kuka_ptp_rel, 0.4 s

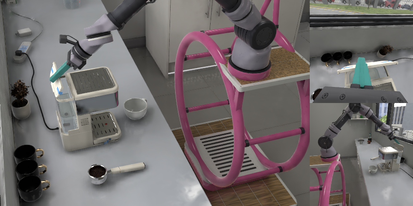R joints 83 40 -5 88 -53 12 -121, 224 -906 318, -14 -71 -69, -98 20 0, 0. Camera 1573 -961 1191, -76 25 -60, 31 95 1

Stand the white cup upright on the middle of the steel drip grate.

PTP_REL {A1 -8.45, A2 -0.37, A3 -11.59, A4 6.71, A5 -0.06, A6 -8.58, A7 9.42}
